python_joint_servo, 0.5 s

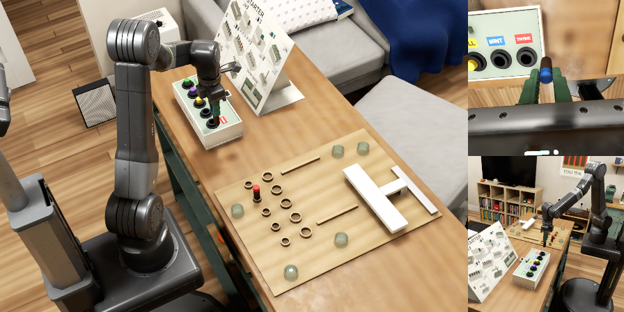R joints -50 37 87 0 56 51, 426 331 173, 0 -1 -100, -1 -100 1, 18. Torso joints 506. Base. Camera 7 -916 1432, 23 62 -75, 90 -43 -8
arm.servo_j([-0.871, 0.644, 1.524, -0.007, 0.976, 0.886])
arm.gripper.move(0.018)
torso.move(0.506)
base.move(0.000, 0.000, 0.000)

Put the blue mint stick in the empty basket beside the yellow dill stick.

arm.servo_j([-0.978, 0.773, 1.313, -0.002, 1.052, 0.990])
arm.gripper.move(0.000)
